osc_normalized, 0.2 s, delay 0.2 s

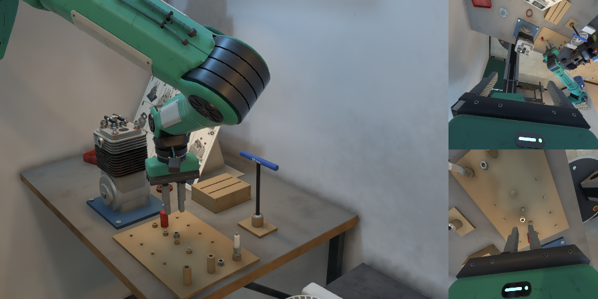R 352 -310 78, -1 0 -100, -84 54 1, 21. L 603 -61 558, -55 -7 -83, -1 -100 9, 110. Base. Camera -348 -987 610, 74 56 -38, 60 -80 -1

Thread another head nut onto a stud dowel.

[0.003, -0.002, -0.043, 0.000, 0.000, 0.000, 0.62, 0.000, 0.000, 0.000, 0.000, 0.000, 0.000, -1.00, 0.000, 0.000, 0.000]
